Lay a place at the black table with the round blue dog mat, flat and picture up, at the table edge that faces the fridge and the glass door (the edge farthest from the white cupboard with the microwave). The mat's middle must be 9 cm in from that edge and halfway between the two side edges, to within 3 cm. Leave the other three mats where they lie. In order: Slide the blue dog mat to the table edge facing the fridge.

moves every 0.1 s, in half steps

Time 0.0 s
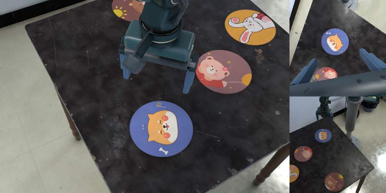C556 R508631347500600500404500529110

R500500500500500500460
R500504500500500500460
R500508500500502500460
R501520502
R503530503500504500500
R501544504500508500460
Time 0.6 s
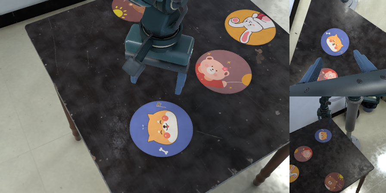C556 R508635347500600500405500530070

R498552507500510500466
R498562505500510500500
R499566503500510500500
R501570502500512500500
R501574504500512500500
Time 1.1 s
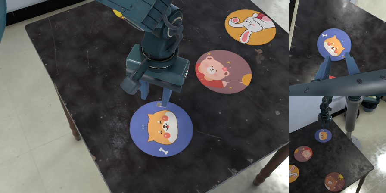C556 R508650348500600500408500539036

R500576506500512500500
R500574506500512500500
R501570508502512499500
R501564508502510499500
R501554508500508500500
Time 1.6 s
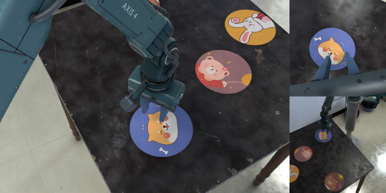C556 R508669350500600500412500548036

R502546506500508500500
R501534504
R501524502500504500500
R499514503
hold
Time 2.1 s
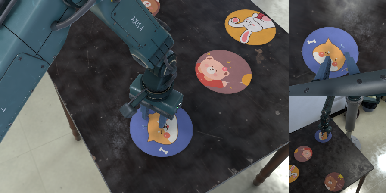C556 R509677351500600500415500552036

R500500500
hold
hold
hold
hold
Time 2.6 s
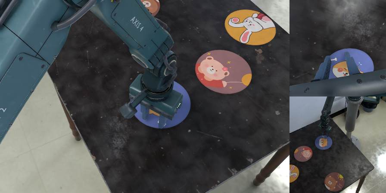C556 R509677351500600500414500552036

R499502504500498500500
R499502509500494500500
R500504517500488500500
R500506525500482500500
R499508534500480500500
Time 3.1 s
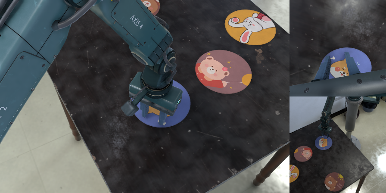C556 R509678354500600500411500545036

R498508537500478500500
R497504535500478500500
R500504530502480499500
R499504522502486499500
R499502515500490500500
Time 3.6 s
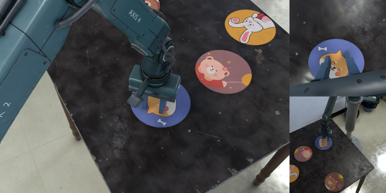C556 R508679362500600500404500529036

R499502509
R501500504
hold
hold
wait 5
R501502502500498500500
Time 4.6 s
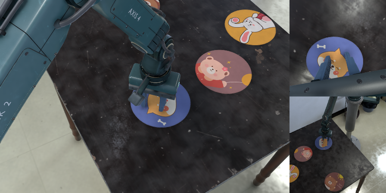C556 R508679363500600500404500527036

R500502506500494500500
R499502509500492500500
R498500511500492500500
R500500511500492500500
R500500513500492500500
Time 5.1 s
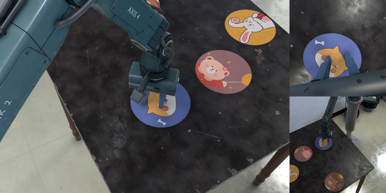C556 R508679365500600500402500521036

R502502512500490500500
R502502512500490500500
R501502510500492500500
R500502511500492500500
R499502509500492500500
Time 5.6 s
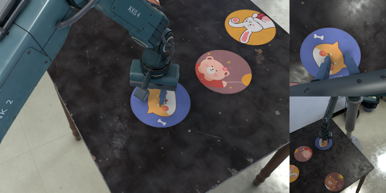C556 R508680368500600500401500513036

hold
hold
R500502500
hold
R502502499
hold
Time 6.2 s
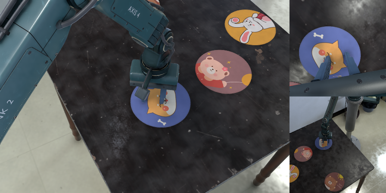C556 R508680369500600500401500512036

R500502500
R499504503
hold
R498502501
R500500500
hold
R500500500
hold
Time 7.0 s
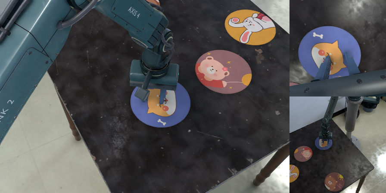C556 R508681369500600500401500512036

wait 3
R500502500
R500504500
hold
R498504501
R496504501
R492504501
R486504503
R482504502
R479504501
R479504501500500500500
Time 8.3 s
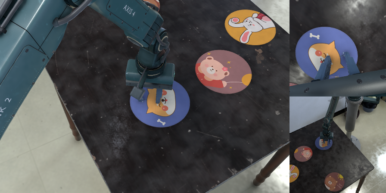C556 R506681369500600500401500512036

R477504502
R480504503
hold
hold
R497504499
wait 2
R496504499
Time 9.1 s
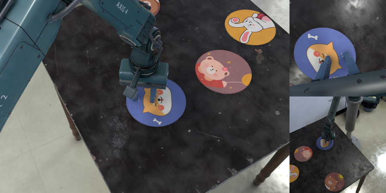C556 R502681370500600500401500512036

R494504500
R491504499
R489504500
R487504500
R484504501
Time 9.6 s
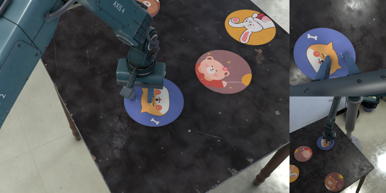C556 R500681370500600500401500512036

R484504501
R484504501
R487504500
hold
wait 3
R494504500
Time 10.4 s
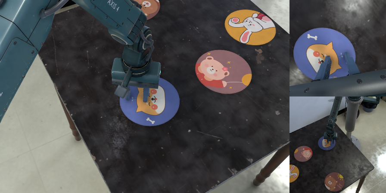C556 R498681370500600500401500512036

R490506501
R485506501
R482504502
R479504501
R477504502
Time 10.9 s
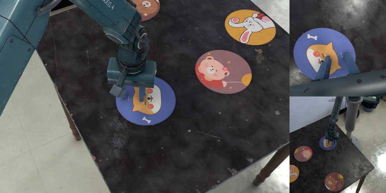C556 R495681371500600500401500512036

R479504501
R477506502
R477504502
R477504502
R477504502
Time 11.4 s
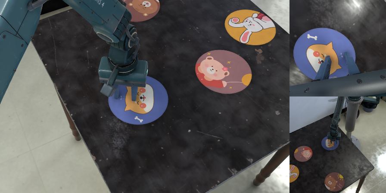C556 R490681371500600500401500512036

R477504502
R477504502
R478504503
R478504503
R477504502
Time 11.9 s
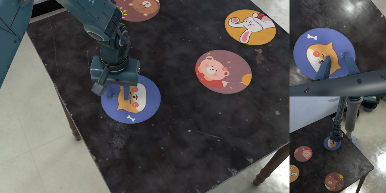C556 R485681372500600500401500512036

R477504502
R477504502
R477504502
R477504502
R477504502
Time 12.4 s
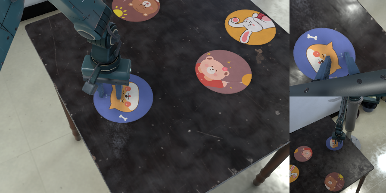C556 R480681372500600500401500512036

R478504503
R478504503
R477504502
R477504502
R477504502
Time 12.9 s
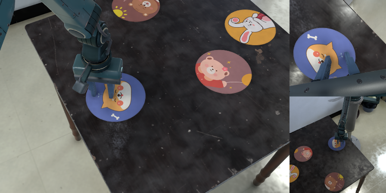C556 R474681373500600500401500512036

R479504501
R477504502
R477504502
R478504503
R479504501
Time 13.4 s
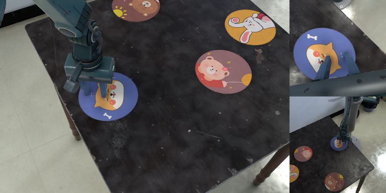C556 R470681374500600500401500512036

R477504502
R477504502
R478504503
R482504502
R484504501
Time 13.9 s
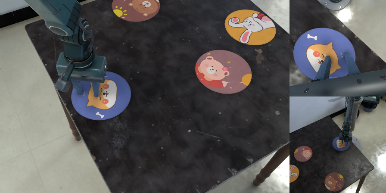C556 R465681374500600500401500512036

hold
R492504501
hold
hold
hold
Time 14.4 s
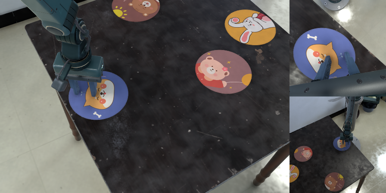C556 R463681374500600500401500512036

R500496500
R500488500
R501474502
R499460503500500500540
R501444502500500500540
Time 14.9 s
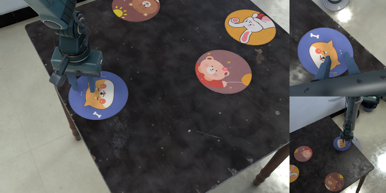C556 R463675374500600500401500512036

R501434502500500500540
R503426501500500500540
R500426500500500500540
R499422498500500500540
R499422496500500500534
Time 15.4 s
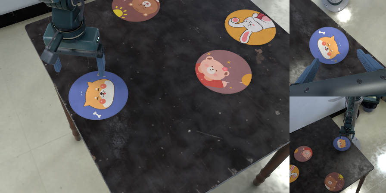C556 R463656374500600500401500512108

R497424497
R497432499
R499440503
R501452502
R503466501
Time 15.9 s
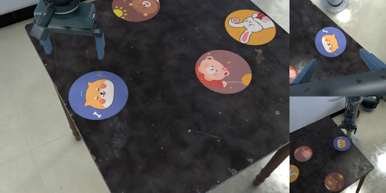C556 R463641374500600500401500512110

R502480499
R502490499
R500496500
hold
hold
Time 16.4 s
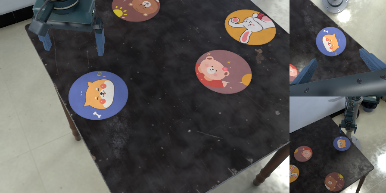C556 R463639374500600500401500512110

hold
hold
hold
hold
hold
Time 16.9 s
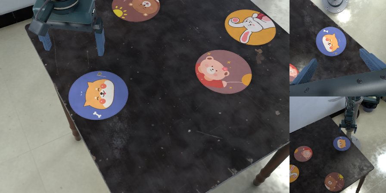C556 R463639374500600500401500512110

hold
hold
hold
hold
hold
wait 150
done
